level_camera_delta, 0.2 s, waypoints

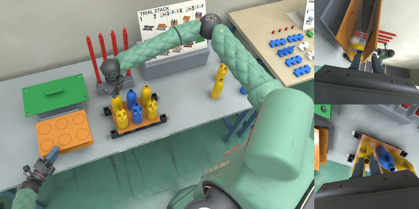R -172 1060 717, 0 100 0, 57 0 82, 19. L -434 1135 436, 41 0 91, 0 -100 0, 30. Base. Camera 1997, 4 85 53, 100 -4 0

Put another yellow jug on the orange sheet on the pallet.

R500504500500501500481 L500500500500498500500 B500500500
